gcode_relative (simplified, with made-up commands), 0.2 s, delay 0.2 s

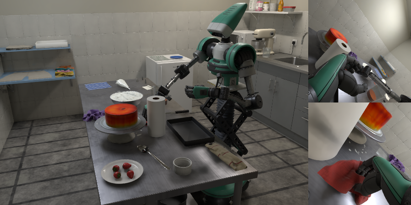R 618 82 864, 7 2 -100, 98 17 7, 24, tips 15 25 125, 21 66 125, 4 63 126, -13 66 122, -28 66 109. L 400 248 1119, 0 -100 -9, -100 0 0, 45, tips 15 -17 124, 21 -77 125, 4 -76 125, -13 -77 122, -28 -80 109. Base. Camera 1141 1676 1594, -31 -89 -34, -94 33 -1

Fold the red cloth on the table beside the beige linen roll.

T1 G91 G1 X0.0 Y0.0 Z0.0 A0.0 B0.0 C0.0 S6.8
T1 M100 (thumb) -0.9 3.8 0.0
T1 M100 (index) 0.0 -3.1 0.0
T1 M100 (middle) 0.0 -3.8 0.1
T1 M100 (ring) 0.0 -3.4 0.0
T1 M100 (little) 0.9 -3.2 0.0
T2 G91 G1 X0.0 Y0.0 Z0.0 A0.0 B0.0 C0.0 S45.3
